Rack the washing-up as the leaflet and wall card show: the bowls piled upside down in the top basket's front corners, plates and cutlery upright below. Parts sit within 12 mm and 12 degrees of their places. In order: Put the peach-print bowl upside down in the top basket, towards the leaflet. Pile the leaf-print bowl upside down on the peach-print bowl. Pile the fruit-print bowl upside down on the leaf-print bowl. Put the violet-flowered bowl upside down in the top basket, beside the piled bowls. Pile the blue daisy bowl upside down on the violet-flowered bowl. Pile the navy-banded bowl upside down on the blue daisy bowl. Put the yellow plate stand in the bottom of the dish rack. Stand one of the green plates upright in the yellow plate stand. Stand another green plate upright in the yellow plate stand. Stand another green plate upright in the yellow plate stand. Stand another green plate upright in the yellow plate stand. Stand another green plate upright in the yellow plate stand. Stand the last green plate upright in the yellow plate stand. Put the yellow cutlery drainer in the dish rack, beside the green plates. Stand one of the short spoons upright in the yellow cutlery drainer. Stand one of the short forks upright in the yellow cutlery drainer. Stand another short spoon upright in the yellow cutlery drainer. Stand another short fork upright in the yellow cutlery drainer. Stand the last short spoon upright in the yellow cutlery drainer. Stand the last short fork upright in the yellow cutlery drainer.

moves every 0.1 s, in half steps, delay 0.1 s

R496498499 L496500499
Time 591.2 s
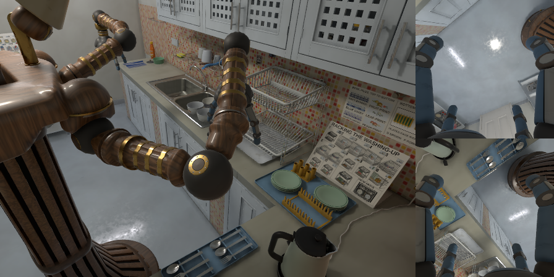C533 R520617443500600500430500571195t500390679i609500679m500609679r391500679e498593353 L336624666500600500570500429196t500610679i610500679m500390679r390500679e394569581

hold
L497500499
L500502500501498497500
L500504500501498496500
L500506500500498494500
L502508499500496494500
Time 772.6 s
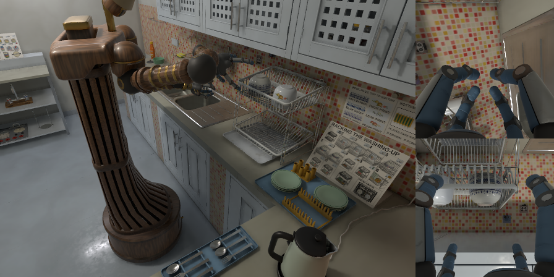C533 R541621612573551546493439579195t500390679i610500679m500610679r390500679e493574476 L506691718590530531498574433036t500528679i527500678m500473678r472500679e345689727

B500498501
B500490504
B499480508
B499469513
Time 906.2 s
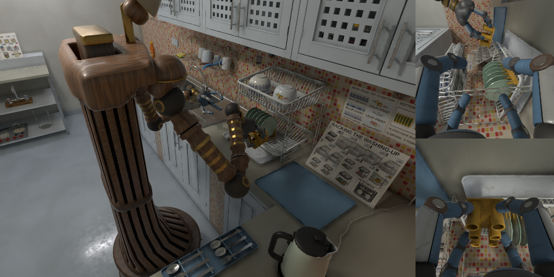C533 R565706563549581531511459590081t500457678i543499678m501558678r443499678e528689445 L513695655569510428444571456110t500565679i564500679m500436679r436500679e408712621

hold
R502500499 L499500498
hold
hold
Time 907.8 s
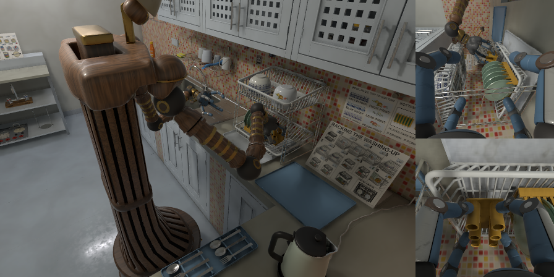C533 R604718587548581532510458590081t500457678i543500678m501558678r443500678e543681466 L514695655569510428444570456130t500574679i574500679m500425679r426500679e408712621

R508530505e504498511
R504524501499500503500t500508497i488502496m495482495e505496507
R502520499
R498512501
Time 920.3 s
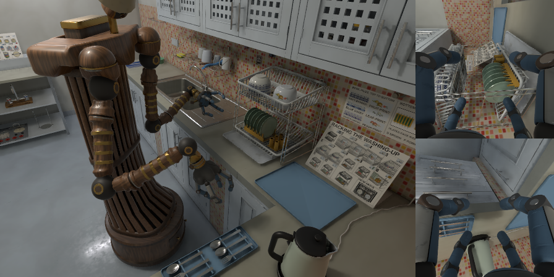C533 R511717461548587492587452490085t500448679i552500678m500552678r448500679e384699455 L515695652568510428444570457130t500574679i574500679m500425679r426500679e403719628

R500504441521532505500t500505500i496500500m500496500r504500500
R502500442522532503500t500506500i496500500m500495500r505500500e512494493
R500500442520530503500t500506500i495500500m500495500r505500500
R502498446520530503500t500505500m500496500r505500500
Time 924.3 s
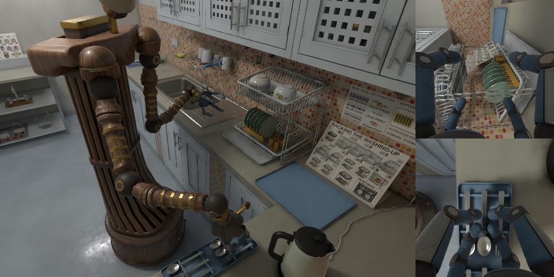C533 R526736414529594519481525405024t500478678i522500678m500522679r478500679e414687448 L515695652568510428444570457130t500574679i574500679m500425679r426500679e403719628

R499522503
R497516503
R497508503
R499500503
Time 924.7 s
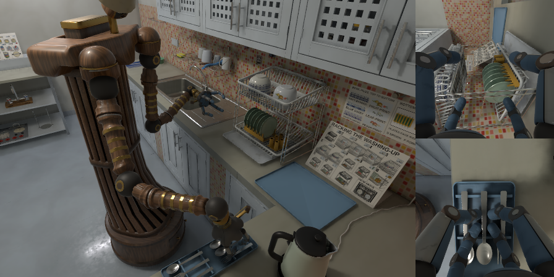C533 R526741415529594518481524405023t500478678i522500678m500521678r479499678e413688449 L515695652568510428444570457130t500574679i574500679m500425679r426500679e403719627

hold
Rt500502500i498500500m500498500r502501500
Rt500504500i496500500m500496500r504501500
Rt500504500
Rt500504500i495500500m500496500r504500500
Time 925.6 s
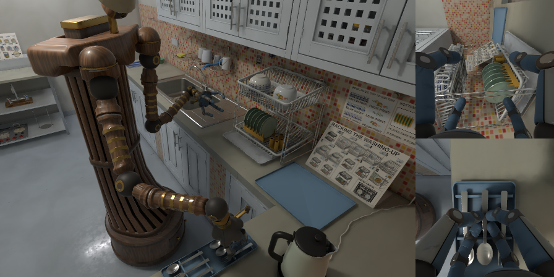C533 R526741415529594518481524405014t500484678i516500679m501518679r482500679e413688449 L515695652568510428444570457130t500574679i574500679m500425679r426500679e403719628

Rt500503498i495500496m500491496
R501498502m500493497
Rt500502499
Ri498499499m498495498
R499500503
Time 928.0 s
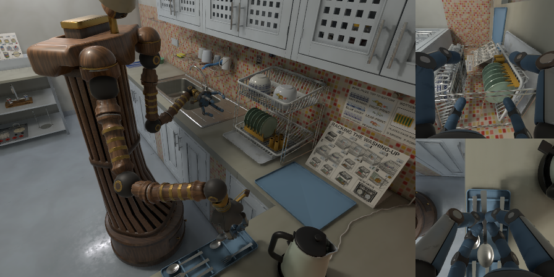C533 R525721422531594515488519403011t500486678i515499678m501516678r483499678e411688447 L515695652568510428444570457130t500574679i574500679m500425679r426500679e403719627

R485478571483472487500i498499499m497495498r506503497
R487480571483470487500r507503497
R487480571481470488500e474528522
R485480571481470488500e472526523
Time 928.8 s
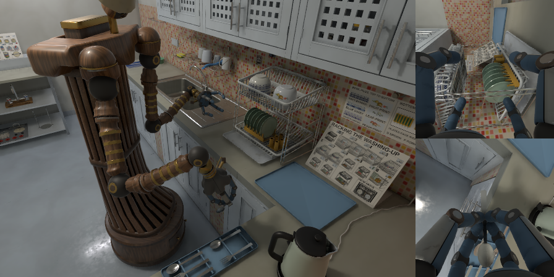C533 R520712453546589504532487406010t500486678i515499678m501516678r484499679e398702461 L515695652568510428444570457130t500574679i574500679m500425679r426500679e403719628

R492482573481470490500m496496498
R494480572481472488500e487516524
R496478572483472487500i499500499e486514520
R498480571483470487500e490512521
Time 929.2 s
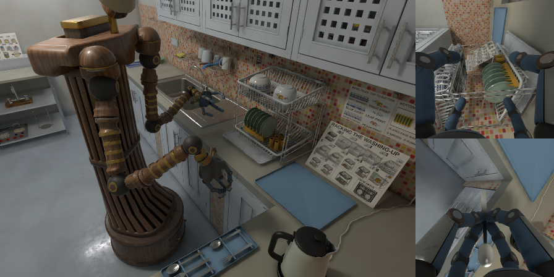C533 R519708469554584502550470419010t500486678i515499678m501516678r484499679e395706468 L515695653568510428444570457130t500574679i574500679m500425679r426500679e403719628

R498484571481470488500e489512523
R496486572481472488500e487514524
R496488570483472487500e487512522
R500488570483470487500e489508517
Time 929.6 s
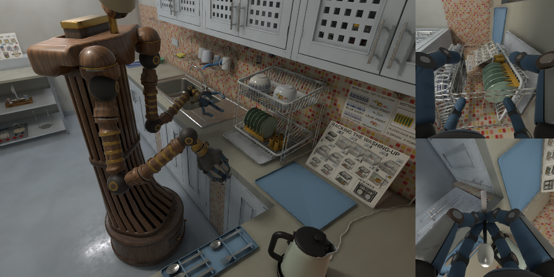C533 R519705485561579503563454437010t500486678i515500677m501516678r484499679e392709473 L515695653568510428444570457130t500574679i574500679m500425679r426500679e403719628

R506486568481470488500e496504508
R510484569483472487500e501500497
R515484569482472485500r507503496e507496489
R515486565483472487500e510494488
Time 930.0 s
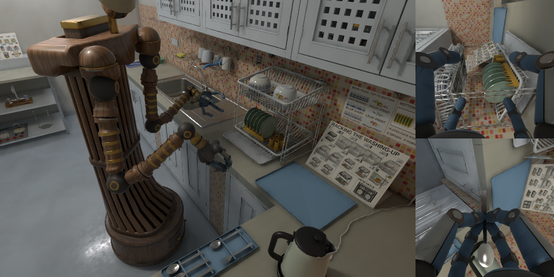C533 R522702500568573506569439460010t500486678i515500677m501516678r484499679e392709473 L515695653568510428444570457130t500574679i574500679m500425679r426500679e403719628

R508490540489482493500i499500500r506503497e510494492
R501494515m496497498r505503497e503498497
R499498503t500499500e498500501
Rt500500499i498500499m499497499r503501498e498500501
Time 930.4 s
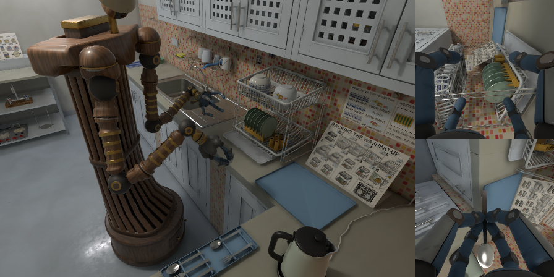C533 R524700505570571507570435469011t500486678i515500678m501516678r484499678e393708472 L515695653568510428444570457130t500574679i574500679m500425679r426500679e403719628

hold
hold
R497500499499500498500
hold
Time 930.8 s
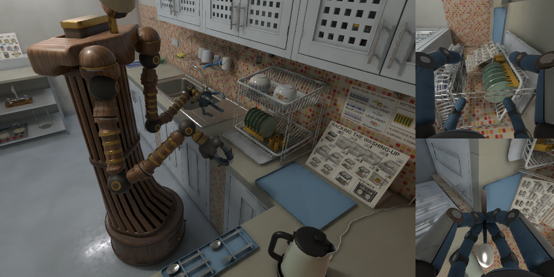C533 R524701505570571507569435469010t500486677i514500677m502516678r484498678e392708473 L515695653568510428444570457130t500574679i574500679m500425679r426500679e403719627

hold
hold
R508492529492488495500
R519488557483476489500
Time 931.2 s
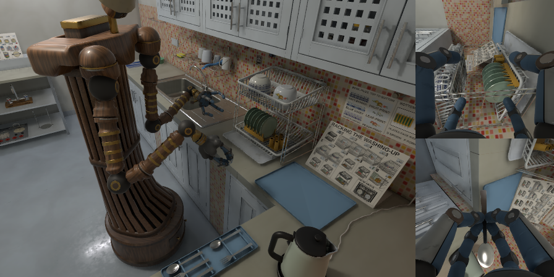C533 R524700507571570508569433473010t500486677i514500677m502516678r484498678e393708472 L515695653568510428444570457130t500574679i574500679m500425679r426500679e403719628

R522488566480472486500e527486475
R522490566480470486500
R526492565480470486500t500501500i498500499m498496498r504502498
R531492561482472485500i497500499r505502498
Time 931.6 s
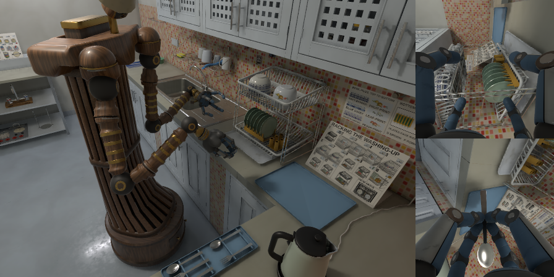C533 R531698522575565514565424500010t500486677i514500677m502516678r484498678e400705467 L515695653568510428444570457130t500574679i574500679m500425679r426500679e403719628

R531494563482472485500
R532496565482470485500
R536498564482470485500e549472476
R540498562482470485500e555468476
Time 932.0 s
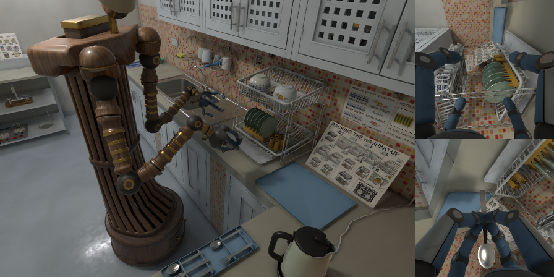C533 R539697537577559522555420524009t500487677i513500677m502515678r484498678e411700463 L515695653568510428444570457130t500574679i574500679m500425679r426500679e403719628

R545498560479470484500e560466483
R549498559479470484500e563462486
R553500559482472485500e568458488
R556500561482472485500
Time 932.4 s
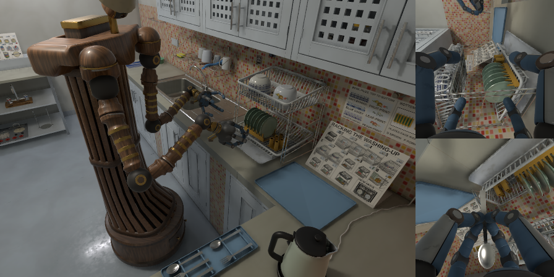C533 R550697551578555530538421547009t500487677i513500677m502515678r484498678e426691460 L515695653568510428444570457130t500574679i574500679m500425679r426500679e403719627

R559500557482470485500
R562502554482470485500
R560504553482472485500
R555506552482472485500
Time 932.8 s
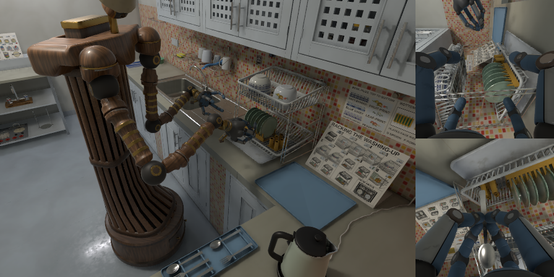C533 R564698564576552539517426565009t500487677i513500677m502515678r484498678e443680460 L515695653568510428444570457130t500574679i574500679m500425679r426500679e403719627

R556504554482472485500e574436509
R558502555483474487500
R565506557488480490500
R574512556493486492500
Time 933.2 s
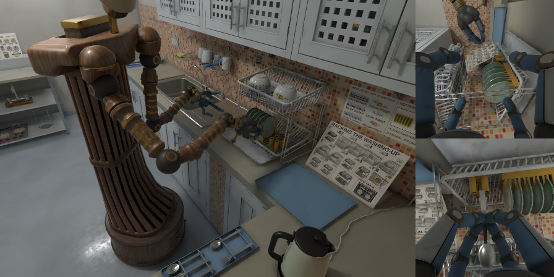C533 R578700577572551547497435576009t500487677i513500677m502515678r484498678e459667466 L515695653568510428444570457130t500574679i574500679m500425679r426500679e403719627

R579514554
R579512548497498499500
R566512540
R546508528
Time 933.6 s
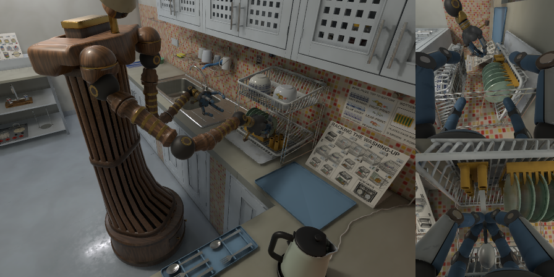C533 R595703589571551548493437577009t500487677i513500677m502515678r484498678e472659481 L515695653568510428444570457130t500574679i574500679m500425679r426500679e403719627

R522504513502502499500
hold
Ri499500499m498497498r504502498
Rt500499500i500500499r503502498
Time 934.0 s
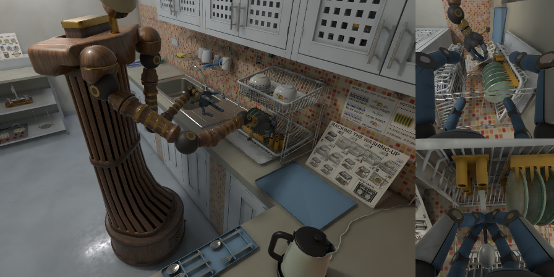C533 R598704591572551548494436577009t500487677i513500677m502515678r484498678e474659484 L515695653568510428444570457130t500574679i574500679m500425679r426500679e403719627

Rm498498499
hold
R508500505
R528500519502500499500e525478533
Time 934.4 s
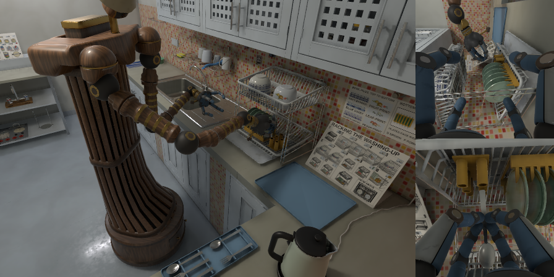C533 R599704592572550548494436577010t500486677i513500677m502516678r484498678e474659485 L515695653568510428444570457130t500574679i574500679m500425679r426500679e403719627

R544500527r503502499
R548498527502502499500
R547498525504502501500
R546498526
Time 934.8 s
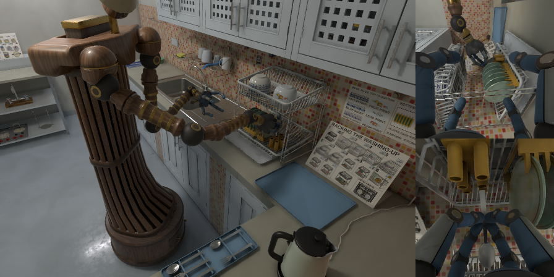C533 R610705598572550549494434575010t500486677i513500676m502516678r484498678e481653497 L515695653568510428444570456130t500574679i574500679m500425679r426500679e403719627

R541498525502502499500
R531500521t500501500i499500500m498497498r504502498
R520504514i498500499m498496498r505502497
R511510507
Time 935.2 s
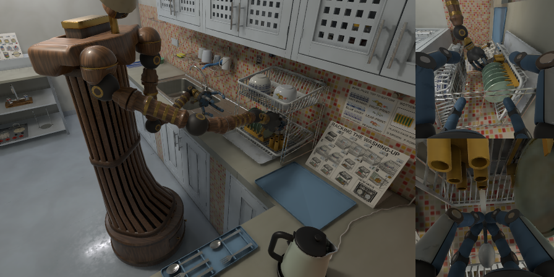C533 R618705603572549549495434575010t500486677i513500677m502515678r484498678e485648508 L515695653568510428444570457130t500574679i574500679m500425679r426500679e403719627

R501518502i499500500m498497499r504502498
R494522496m497498499r503502499
R487518494499500503500
R496496499500500500500m498496498
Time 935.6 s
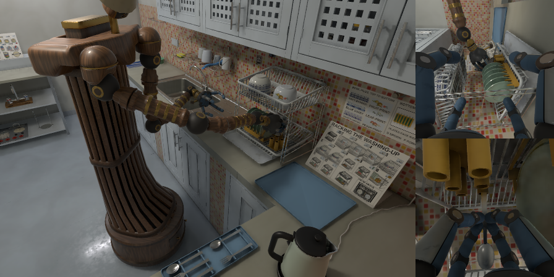C533 R618710603572550549495434575010t500486677i513500677m502516678r484498678e485649510 L515695653568510428444570457130t500574679i574500679m500425679r426500679e403719627

Ri499500499r504502498
hold
hold
hold
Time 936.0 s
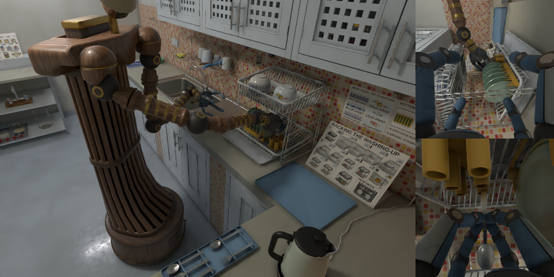C533 R619709604572549549495434575010t500486677i512500676m502516678r484498678e485649511 L515695653568510428444570457130t500574679i574500679m500425679r426500679e403719627

hold
R495496498
hold
R493498498
R485504493499500503500
R477510489499500504500
R479512489498500505500
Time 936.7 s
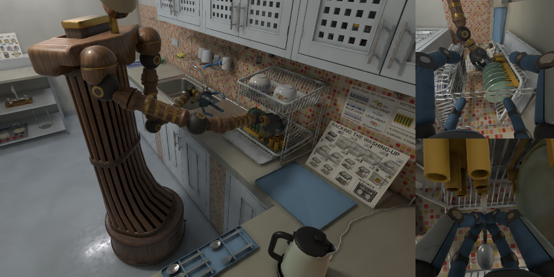C533 R617710603571551548496434575009t500486677i512500676m502516678r484498678e484650508 L515695653568510428444570457130t500574679i574500679m500425679r426500679e403719627

R484512491
R493516498
R499522503
Rt500497501i503500501m498500499r500502499
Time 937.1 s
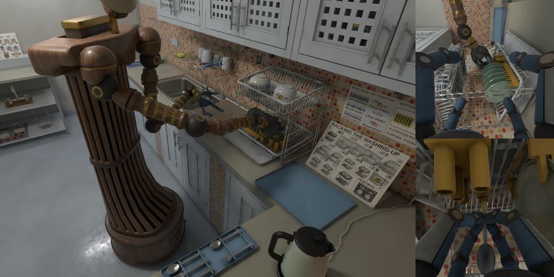C533 R615714602570552548497435576009t500486677i512500676m502515678r484498678e484651509 L515695653568510428444570457130t500574679i574500679m500425679r426500679e403719627

R496502499t500491501i509500502m498506500r494502500
Rt500489502i513500502m498510501r490502501
Rt500491501i511500502m498510501r490502501
hold
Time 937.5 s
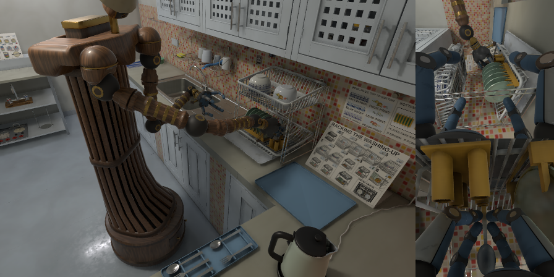C533 R615716602570552548497435576025t500477678i521500678m501522678r478500678e483652509 L515695653568510428444570457130t500574679i574500679m500425679r426500679e403719627

Rm499503500r498500500
hold
hold
hold
R492498495m500500501
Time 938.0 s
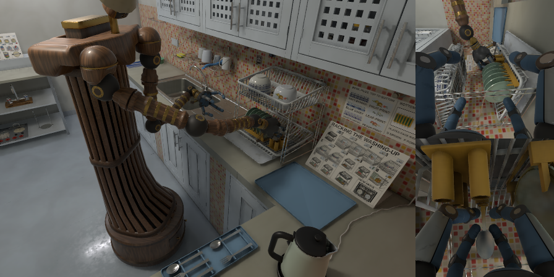C533 R615716602570552548497435576032t500474679i525500679m500526678r474500679e483652509 L515695653568510428444570457130t500574679i574500679m500425679r426500679e403719627

R483498489
R475498484
R470496483
R473494484t500503500i497500500m500496500r503500500
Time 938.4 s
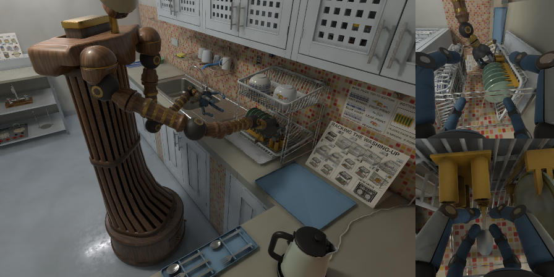C533 R611715599570552548497435576032t500474679i525500679m500526679r474500679e481655503 L515695653568510428444570457130t500574679i574500679m500425679r426500679e403719627

R484494491496498499500t500509500i491500500m500490500r508500500
R497490497492498496500t500511500i488500500m500488499r511500500
R502488499492498495500t500502499i495500498m500495498r504500499
R502490499494498494500t500504498i492500496m500492496r507500497
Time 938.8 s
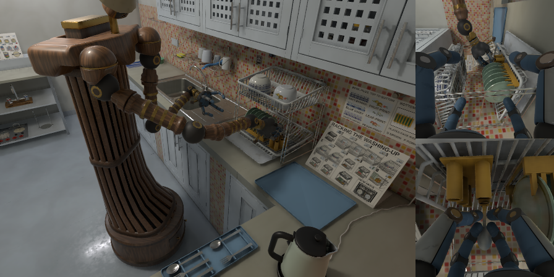C533 R610714598571553546495439579013t500484679i516500679m500516679r483500679e481655501 L515695653568510428444570457130t500574679i574500679m500425679r426500679e403719627

Rt500503500i497500500m500497500r504500500
Rt500503499i497500499m500497499r503500499
R497498499500500500500t500502499i496500499m500497499r504500499
Rt500501501i500500501m500500501r501500501
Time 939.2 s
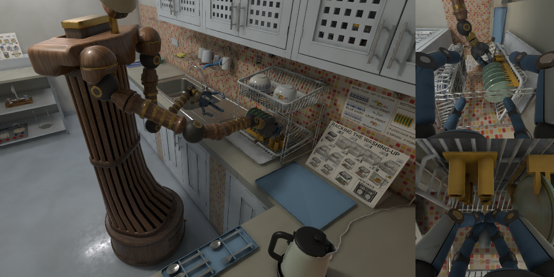C533 R611714598572553546493440579008t500486677i513500677m500513677r486500677e481655501 L515695653568510428444570457130t500574679i574500679m500425679r426500679e403719627

Rt500501501i499500500m500499500r502500500
Rt500502499i497500498m500497498r503500498
Rt500499500i501500500m500501500r499500500
R495496498t500500501i501500501m500501501r499500501
hold
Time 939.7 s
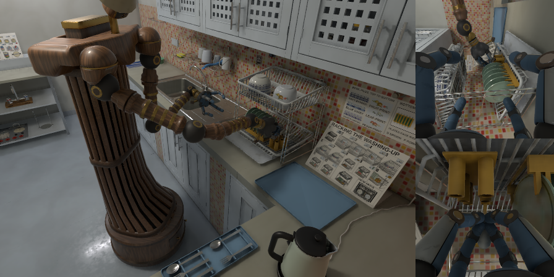C533 R611713598572553546493440580008t500486678i513500678m500514678r486500678e481655501 L515695653568510428444570457130t500574679i574500679m500425679r426500679e403719627

R495498498
hold
hold
R497496499
R500496500
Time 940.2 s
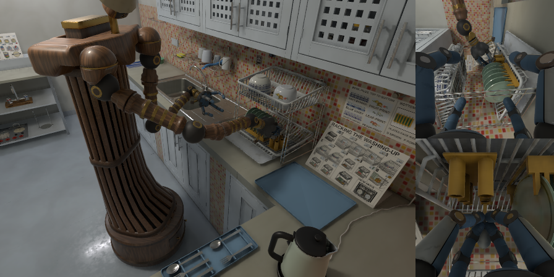C533 R610713598572553546493440580008t500486679i514500679m500514679r486500679e481655500 L515695653568510428444570457130t500574679i574500679m500425679r426500679e403719627

R503498503498500501500
R510498509
R516498514
R517498511
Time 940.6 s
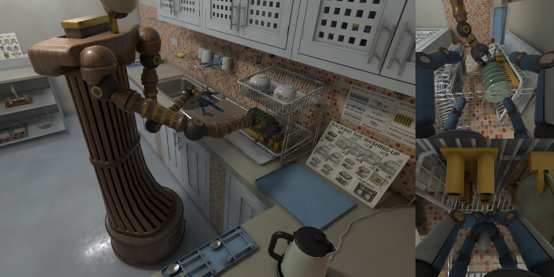C533 R613714600571553546494440580008t500487679i514500679m500514679r486500679e483653505 L515695653568510428444570457130t500574679i574500679m500425679r426500679e403719627

R514496510
R511496507
R509496507
R506496506
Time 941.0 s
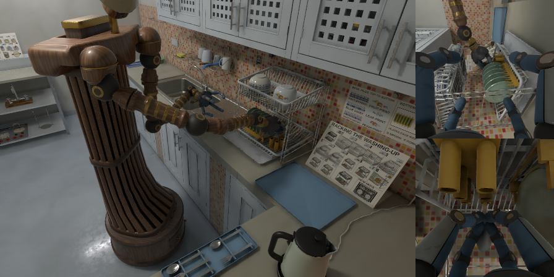C533 R617714602571553546494440580008t500487679i514500679m500514679r486500679e484650510 L515695653568510428444570457130t500574679i574500679m500425679r426500679e403719627

R504498505e508484523
R501498504e507486519
R500496500e502494512
R497498499
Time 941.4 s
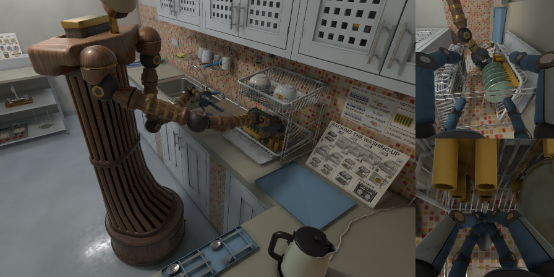C533 R618714603571553545494440580008t500487679i514500679m500514679r486500679e485648513 L515695653568510428444570457130t500574679i574500679m500425679r426500679e403719627

hold
hold
hold
R496498499
R498498501
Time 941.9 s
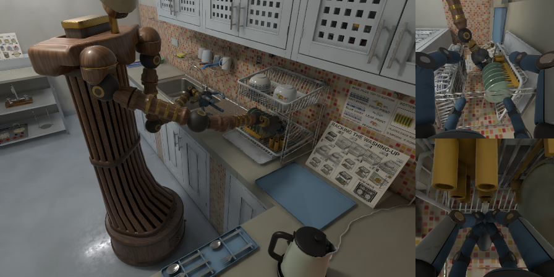C533 R619714603571553545494440580008t500487679i514500679m500514679r486500679e485648513 L515695653568510428444570457130t500574679i574500679m500425679r426500679e403719627

hold
R493496498
R478498491
R463498479t500497500i503500500m500502500r498500500
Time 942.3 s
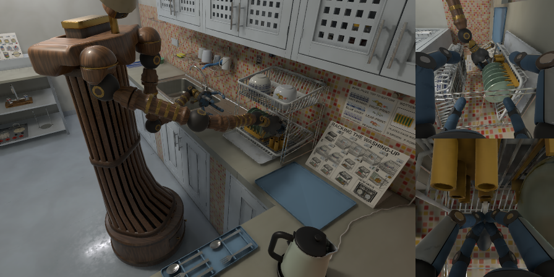C533 R618714603571553545494440580008t500487679i514500679m500514679r486500679e485649511 L515695653568510428444570457130t500574679i574500679m500425679r426500679e403719627

R445492465t500492500i508500500m500508500r492500500
R429482458t500492500i508500500
R426478455
R430476453
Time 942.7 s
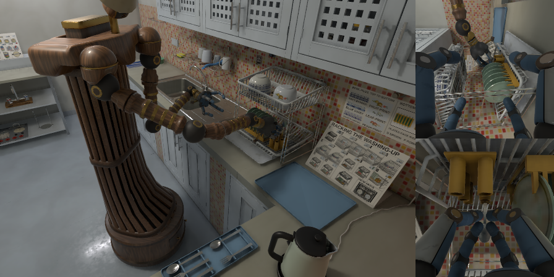C533 R606711595572553545494441580021t500479679i520500678m500520678r480500679e478657492 L515695653568510427444570457130t500574679i574500679m500425679r426500679e403719627

R432480454
R430486455r499500500e463514426
R427486456i501500500
R429484458
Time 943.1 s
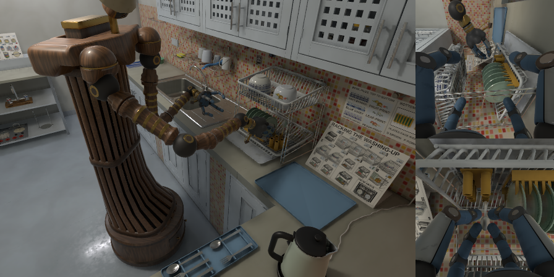C533 R591707585572553545494440580024t500478679i522500679m500522679r478500679e468662475 L515695653568510428444570457130t500574679i574500679m500425679r426500679e403719628

R454490474
hold
hold
hold
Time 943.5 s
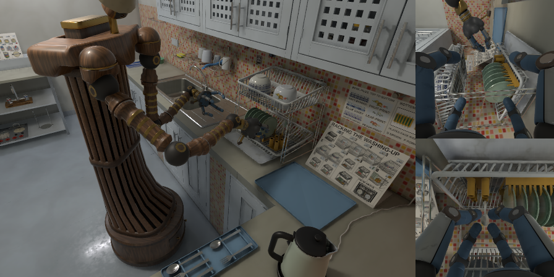C533 R583705581572553545494440580024t500478679i522500679m500522679r478500679e464664470 L515695653568510428444570457130t500574679i574500679m500425679r426500679e403719628

hold
hold
R479504454510512505500
R464510413521524511500
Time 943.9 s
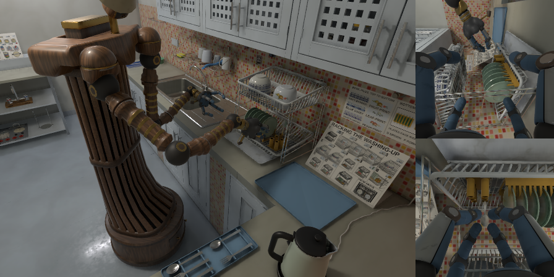C533 R583706580572553545495440580024t500478679i522500679m500522679r478500679e461666468 L515695653568510428444570457130t500574679i574500679m500425679r426500679e403719627

R459506398524526513500
R457502399523528511500e420546457
R456502401523528511500e418546462
R456504403522528513500
